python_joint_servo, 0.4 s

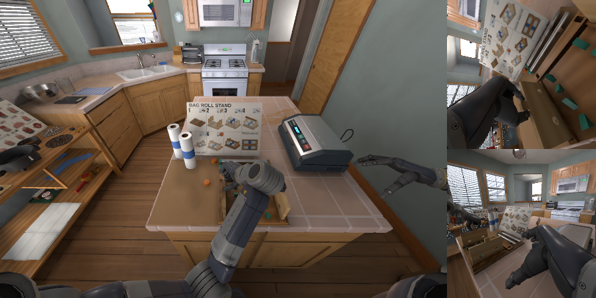R joints 74 71 -51 32 122 -110 -51, 429 -500 1123, -2 77 -64, 84 36 41, 96, tips 15 -12 123, 20 103 125, 4 106 125, -13 106 122, -29 104 102. L joints -64 42 19 88 -62 -104 10, 456 -13 1058, 1 49 -87, -100 -2 -2, 13, tips 14 -26 124, 16 -64 126, 7 -45 62, -10 -43 56, -22 -42 51. Torso joints 663. Base. Head 0 41. Camera 117 -3 1532, 75 0 -66, 0 -100 0
right.servo_j([1.295, 1.247, -0.886, 0.550, 2.123, -1.916, -0.889])
right.gripper.move(0.096)
right.move_thumb(0.015, -0.012, 0.123)
right.move_index(0.020, 0.103, 0.125)
right.move_middle(0.004, 0.106, 0.125)
right.move_ring(-0.013, 0.106, 0.122)
right.move_little(-0.029, 0.104, 0.102)
left.servo_j([-1.109, 0.734, 0.338, 1.534, -1.075, -1.807, 0.168])
left.gripper.move(0.013)
left.move_thumb(0.014, -0.026, 0.124)
left.move_index(0.016, -0.064, 0.126)
left.move_middle(0.007, -0.045, 0.062)
left.move_ring(-0.010, -0.043, 0.056)
left.move_little(-0.022, -0.042, 0.051)
torso.move(0.663)
base.move(0.000, 0.000, 0.000)
head.move(0.001, 0.721)

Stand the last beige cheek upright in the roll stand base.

right.move_index(0.021, 0.106, 0.124)
right.move_middle(0.004, 0.107, 0.125)
right.move_little(-0.028, 0.104, 0.102)
left.gripper.move(0.027)
left.move_thumb(0.014, -0.018, 0.124)
left.move_index(0.016, -0.074, 0.125)
left.move_middle(0.007, -0.044, 0.068)
left.move_ring(-0.010, -0.042, 0.060)
left.move_little(-0.021, -0.041, 0.055)
head.move(0.001, 0.720)
